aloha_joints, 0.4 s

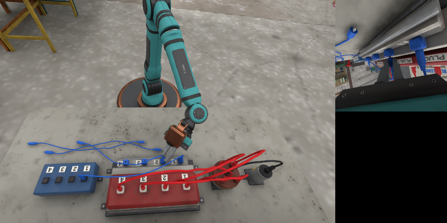R joints 4 1 119 -82 54 111, 704 -221 89, 39 -83 -40, 90 43 0, 11. Base. Camera 892 -354 720, -50 32 -81, 44 89 8
[0.064, 0.020, 2.073, -1.423, 0.949, 1.938, 0.10, 0.000, 0.000, 0.000]

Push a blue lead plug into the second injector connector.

[0.063, 0.026, 2.076, -1.432, 0.950, 1.951, 0.00, 0.000, 0.000, 0.000]
